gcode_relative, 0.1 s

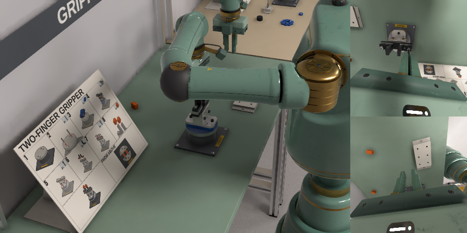R 422 -269 1045, -1 0 -100, -100 -1 1, 16. L 427 56 1074, 0 0 -100, 14 99 0, 4. Base. Camera -87 1283 1923, 35 -74 -58, -92 -39 -6

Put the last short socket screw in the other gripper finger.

T2 G91 G1 X0.0 Y0.0 Z0.0 A0.0 B0.0 C12.8 S0.0
